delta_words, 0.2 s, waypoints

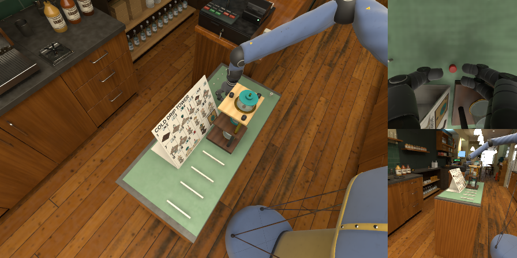R 281 1004 726, 6 100 -4, 83 -8 -56, 36, tips 0 -30 159, 15 28 160, -15 29 161. Base. Camera 1910, 7 88 47, 100 -8 0

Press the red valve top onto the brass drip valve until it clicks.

R down 9 near 9 tipaway 0 close 1i500500500m500500500 B500500500
